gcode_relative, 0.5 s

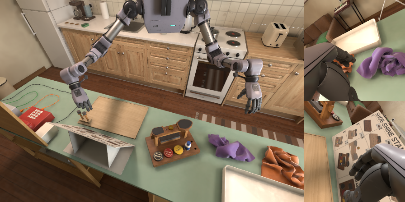R 515 -514 203, 0 1 -100, 85 53 1, 30, tips 15 24 124, 23 70 126, 5 69 125, -11 40 66, -27 38 59. L 592 425 256, 0 0 -100, -100 0 0, 96, tips 15 12 123, 26 -105 124, 5 -106 125, -16 -106 122, -40 -102 103. Base. Camera 1149 -126 892, -69 2 -72, 4 100 -1

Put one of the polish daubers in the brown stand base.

T1 G91 G1 X-9.8 Y-24.0 Z-8.3 A0.0 B0.0 C-2.1 S35.2
T1 M100 (thumb) -0.1 -3.1 0.0
T1 M100 (index) -0.1 1.2 0.7
T1 M100 (middle) 0.0 3.0 0.0
